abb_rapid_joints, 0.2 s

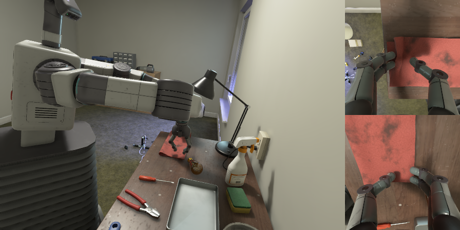R joints 104 51 -113 93 -90 65 -92, 573 -238 803, 9 4 -100, 69 -72 3, 30, tips 0 -24 146, 12 23 147, -12 23 146. L joints 96 -7 -114 29 -69 65 -104, 712 -76 802, 12 -12 -99, -74 -67 -1, 31, tips 0 24 145, 12 -23 146, -12 -24 146. Torso joints 204. Camera 49 -885 1297, 54 77 -35, 83 -54 9
T_ROB_R: MoveAbsJ [104.4,50.6,-113.0,93.0,-90.3,64.7,-91.9], vmax, fine, tool0;
T_ROB_R: g_MoveTo 30.3;
T_ROB_R: Set_thumb [0.0,-24.0,145.6];
T_ROB_R: Set_index [11.5,23.5,146.8];
T_ROB_R: Set_middle [-11.5,23.3,146.5];
T_ROB_L: MoveAbsJ [95.7,-7.2,-114.5,28.9,-69.1,65.0,-103.9], vmax, fine, tool0;
T_ROB_L: g_MoveTo 30.5;
T_ROB_L: Set_thumb [0.0,24.1,145.4];
T_ROB_L: Set_index [11.5,-23.5,146.3];
T_ROB_L: Set_middle [-11.5,-23.6,146.3];
Set_torso [203.9];

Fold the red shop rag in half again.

T_ROB_R: MoveAbsJ [104.8,51.1,-113.0,94.2,-90.7,64.9,-91.0], vmax, fine, tool0;
T_ROB_R: g_MoveTo 30.1;
T_ROB_R: Set_thumb [0.0,-23.9,145.6];
T_ROB_R: Set_index [11.5,23.4,147.1];
T_ROB_R: Set_middle [-11.5,23.7,146.6];
T_ROB_L: MoveAbsJ [96.7,-5.9,-114.2,30.8,-69.0,66.3,-103.4], vmax, fine, tool0;
T_ROB_L: g_MoveTo 30.2;
T_ROB_L: Set_thumb [0.0,24.9,145.1];
T_ROB_L: Set_index [11.5,-23.6,146.3];
T_ROB_L: Set_middle [-11.5,-23.2,146.2];
